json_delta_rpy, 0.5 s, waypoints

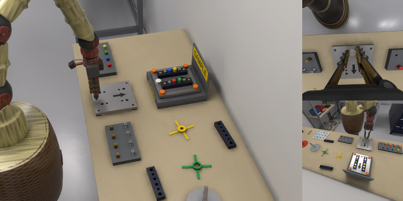R 378 299 65, 1 0 -100, 0 100 0, 24. Base. Camera 308 -1055 1298, 17 70 -69, 97 -23 0

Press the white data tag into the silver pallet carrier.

{"arm": {"position": {"x": -0.3, "y": 0.9, "z": -16.4}, "rotation": {"roll": -0.3, "pitch": 0.4, "yaw": -0.1}, "grip": 0.00}, "base": {"forward": 0.0, "left": -0.1, "turn_left": 0.0}}
